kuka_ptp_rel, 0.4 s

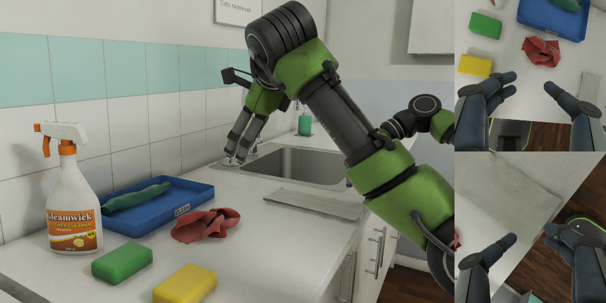R joints 24 -9 125 49 -79 128, 475 -258 77, 27 20 -94, -77 -55 -34, 40, tips 0 -29 145, 12 28 146, -12 28 146. L joints -1 20 119 45 -97 115, 610 116 232, 45 -12 -88, 13 -97 20, 40, tips 0 29 146, 12 -28 146, -12 -28 147. Torso joints 694. Base. Camera 283 676 381, 53 -82 -24, -84 -54 1

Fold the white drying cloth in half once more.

R: PTP_REL {A1 2.98, A2 0.49, A3 -0.55, A4 1.56, A5 -2.03, A6 -1.77}
R: GRIP(39.8)
L: GRIP(40.0)
SET_base({forward 3.0, left 15.6, turn_left 0.03})
